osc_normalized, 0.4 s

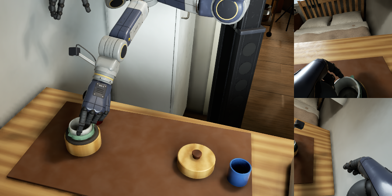R 555 9 310, 2 7 -100, 90 44 5, 96, tips 15 -12 123, 21 106 124, 4 106 125, -13 107 122, -28 104 102. L 588 331 95, 43 -8 -90, -20 -98 0, 40, tips 15 -10 125, 15 -85 125, 6 -45 63, -10 -42 56, -22 -42 51. Camera 583 1025 676, -22 -78 -59, -96 27 0

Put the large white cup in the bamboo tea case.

[0.000, 0.000, 0.000, 0.000, 0.000, 0.000, -1.00, 0.000, 0.000, 0.000, 0.000, 0.000, 0.000, 0.000, 0.000, 0.000, 0.000, 0.000, 0.000, 0.000, 0.000, 0.000, -0.002, -0.003, -0.020, 0.000, 0.000, 0.000, 0.49, 0.000, 0.000, 0.000, 0.000, 0.000, 0.000, 0.000, 0.000, 0.000, 0.000, 0.000, 0.000, 0.000, 0.000, 0.000]
